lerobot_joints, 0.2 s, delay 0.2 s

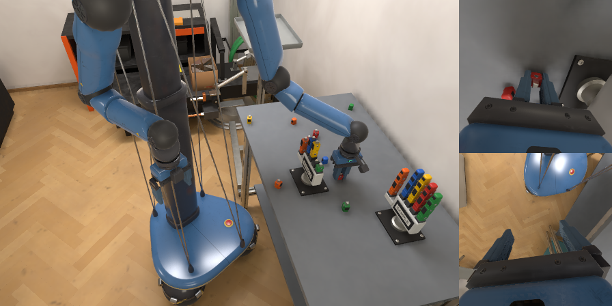R joints -5 -37 138 0 -101 5, 210 -205 989, 0 0 -100, 0 100 0, 94. L joints 21 13 63 0 -76 125, 465 365 818, 0 0 -100, -56 -83 0, 21. Torso joints 838. Base. Camera 762 -500 1770, -50 48 -72, 68 73 1
{"right_j1.pos": -4.6, "right_j2.pos": -37.1, "right_j3.pos": 137.6, "right_j4.pos": 0.0, "right_j5.pos": -100.6, "right_j6.pos": 4.6, "right_grip.pos": 100, "left_j1.pos": 21.2, "left_j2.pos": 12.6, "left_j3.pos": 62.9, "left_j4.pos": -0.1, "left_j5.pos": -75.5, "left_j6.pos": 124.9, "left_grip.pos": 23, "t1.pos": 838.5, "forward.pos": 0.0, "left.pos": 0.0, "turn_left.pos": 0.0}

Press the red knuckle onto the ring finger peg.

{"right_j1.pos": -4.6, "right_j2.pos": -37.1, "right_j3.pos": 137.6, "right_j4.pos": 0.0, "right_j5.pos": -100.6, "right_j6.pos": 4.5, "right_grip.pos": 100, "left_j1.pos": 18.1, "left_j2.pos": 6.9, "left_j3.pos": 84.6, "left_j4.pos": 0.0, "left_j5.pos": -91.8, "left_j6.pos": 128.6, "left_grip.pos": 0, "t1.pos": 838.5, "forward.pos": 0.0, "left.pos": 0.0, "turn_left.pos": 0.0}
